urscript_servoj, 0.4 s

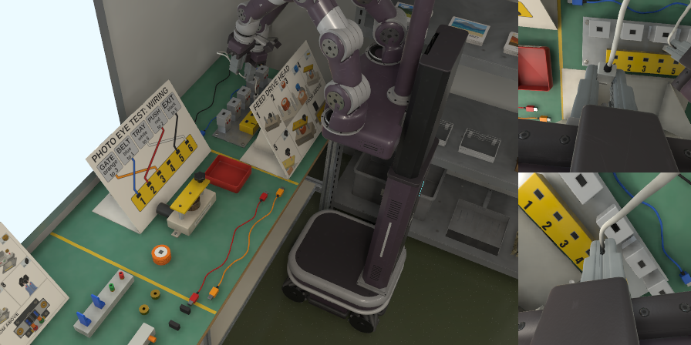R joints -16 38 24 86 15 24 -61, 501 -35 153, 12 14 -98, 90 -44 5, 3. L joints -15 16 19 100 -9 33 16, 478 96 293, 22 3 -97, -10 -99 -5, 17. Torso joints 810. Base. Camera -299 1451 1456, 31 -61 -73, -89 -46 1
servoj([-0.2871, 0.6604, 0.4171, 1.4947, 0.2531, 0.4182, -1.0562]) # right
rq_move(246) # right
servoj([-0.2638, 0.2755, 0.3256, 1.7497, -0.1554, 0.5830, 0.2776]) # left
rq_move(209) # left
set_torso([0.810])
set_base([0.000, 0.000, 0.0000])

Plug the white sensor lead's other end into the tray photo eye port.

servoj([-0.2815, 0.4577, 0.3902, 1.6307, -0.0088, 0.4505, -0.9697]) # right
rq_move(254) # right
servoj([-0.2177, 0.3614, 0.2985, 1.6598, -0.2175, 0.6395, 0.0747]) # left
rq_move(254) # left
set_base([0.000, 0.000, 0.0001])
